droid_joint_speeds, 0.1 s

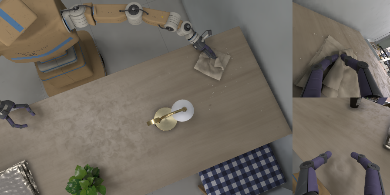R joints 131 44 -78 122 -72 1 -132, 486 -141 837, 56 44 -70, 62 -79 0, 50, tips 0 -33 146, 0 33 146. L joints 121 73 -111 28 -26 12 -132, 515 887 787, 74 53 -41, 64 -39 66, 2, tips 0 5 146, 0 -14 147. Torso joints 167. Camera 772 382 1937, -16 6 -99, 36 93 0

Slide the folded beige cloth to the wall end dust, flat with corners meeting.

[0.00, 0.00, 0.00, 0.00, 0.00, 0.00, 0.00, 0.60, 0.000, 0.000, 0.000, 0.000, 0.000, 0.000, 0.00, 0.00, 0.00, 0.00, 0.00, 0.00, 0.00, 1.00, 0.000, 0.000, 0.000, 0.000, 0.000, 0.000, 0.000]
